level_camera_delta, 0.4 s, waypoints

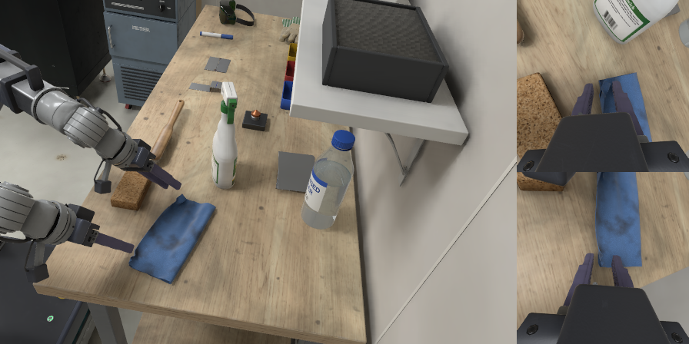R -196 658 455, 51 79 33, 83 -36 -42, 27. L -130 657 633, 57 79 23, 79 -45 -42, 28. Camera 714, 8 68 73, 99 -12 0

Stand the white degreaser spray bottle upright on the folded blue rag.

R501497500502500498500 L500498500501500499500
